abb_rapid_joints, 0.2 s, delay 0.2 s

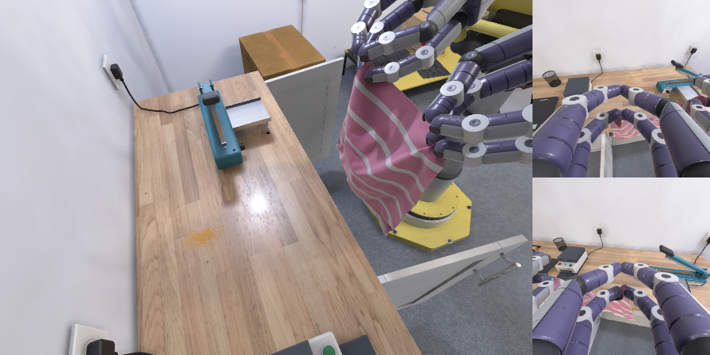R joints 134 21 -107 121 -114 90 20, 721 -108 1197, 87 -18 -47, -20 -98 0, 0, tips 30 -8 235, 29 10 236, -29 12 236, -29 -11 236. L joints 115 43 -94 117 -118 51 -31, 798 78 1196, 75 -47 -47, -53 -85 0, 0, tips 29 7 235, 29 -11 235, -29 -12 235, -29 12 235. Torso joints 531. Camera 1152 144 1469, -34 -51 -79, -76 64 -8
T_ROB_R: MoveAbsJ [133.8,20.5,-106.7,120.5,-114.0,89.8,20.1], vmax, fine, tool0;
T_ROB_R: g_MoveTo 0.0;
T_ROB_R: Set_thumb [29.7,-8.5,235.3];
T_ROB_R: Set_index [29.5,9.8,236.0];
T_ROB_R: Set_middle [-29.5,11.9,236.3];
T_ROB_R: Set_ring [-29.5,-11.4,235.7];
T_ROB_L: MoveAbsJ [114.8,43.1,-93.8,117.1,-117.7,51.4,-30.6], vmax, fine, tool0;
T_ROB_L: g_MoveTo 0.0;
T_ROB_L: Set_thumb [29.5,7.1,234.6];
T_ROB_L: Set_index [29.5,-11.3,235.1];
T_ROB_L: Set_middle [-29.5,-12.0,235.1];
T_ROB_L: Set_ring [-29.5,12.1,235.4];
Set_torso [530.6];

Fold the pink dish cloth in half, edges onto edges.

T_ROB_R: MoveAbsJ [133.8,20.5,-106.7,120.5,-113.9,89.9,20.0], vmax, fine, tool0;
T_ROB_R: Set_thumb [29.7,22.3,218.6];
T_ROB_R: Set_index [29.5,-35.9,209.7];
T_ROB_R: Set_middle [-29.5,-32.9,210.5];
T_ROB_R: Set_ring [-29.5,32.7,210.4];
T_ROB_L: Set_thumb [29.4,-21.2,218.9];
T_ROB_L: Set_index [29.5,30.6,211.2];
T_ROB_L: Set_middle [-29.5,31.0,210.7];
T_ROB_L: Set_ring [-29.5,-31.1,211.1];
